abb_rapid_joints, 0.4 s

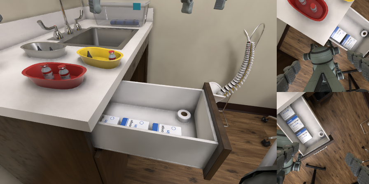R joints 6 129 14 97 133 -102 15, 397 -414 1053, 0 0 -100, 0 -100 0, 116. L joints 118 6 -68 84 -62 115 -90, 402 -69 1069, 0 0 -100, 0 -100 0, 116. Torso joints 230. Camera 141 -47 1104, 67 -44 -60, -55 -84 0
T_ROB_R: MoveAbsJ [6.0,129.4,13.9,97.0,132.5,-101.8,14.6], vmax, fine, tool0;
T_ROB_R: g_MoveTo 116.0;
T_ROB_L: MoveAbsJ [118.4,6.4,-68.2,84.0,-61.6,115.1,-90.3], vmax, fine, tool0;
T_ROB_L: g_MoveTo 116.0;
Set_torso [230.0];

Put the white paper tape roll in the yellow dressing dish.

T_ROB_R: MoveAbsJ [8.7,128.4,11.0,103.7,129.9,-96.4,22.9], vmax, fine, tool0;
T_ROB_R: g_MoveTo 76.0;
